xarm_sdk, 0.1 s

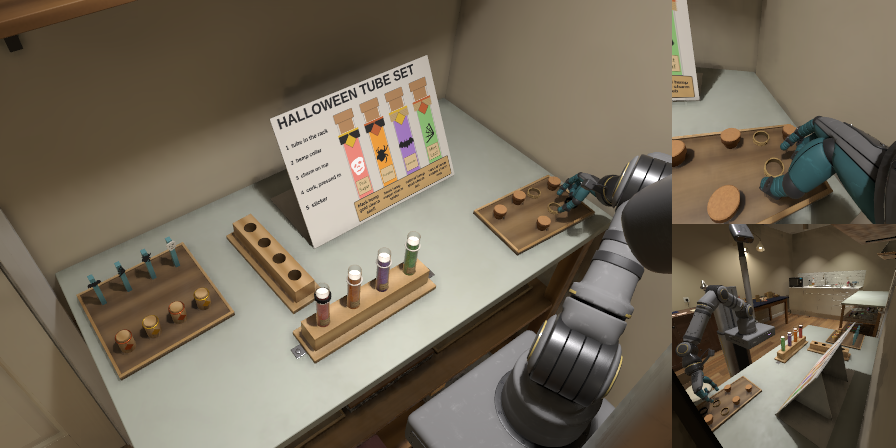R 374 -443 53, 37 34 -86, 66 -75 0, 28, tips 13 11 104, 13 67 105, 5 36 62. Base. Camera -69 493 960, 55 -39 -74, -57 -82 0
arm.set_servo_cartesian([374.0, -443.2, 52.8, -179.7, -30.2, 41.4])
arm.set_gripper_position(297)
arm.move_thumb(12.8, 11.0, 104.1)
arm.move_index(13.0, 67.4, 105.4)
arm.move_middle(5.3, 36.3, 62.1)
base.move(0.0, 0.0, 0.0)

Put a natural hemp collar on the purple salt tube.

arm.set_servo_cartesian([374.7, -445.5, 50.9, -180.1, -30.0, 41.1])
arm.set_gripper_position(303)
arm.move_thumb(12.7, 11.0, 104.1)
arm.move_index(13.0, 67.5, 105.4)
arm.move_middle(5.3, 36.3, 62.2)
base.move(0.1, -0.1, 0.0)
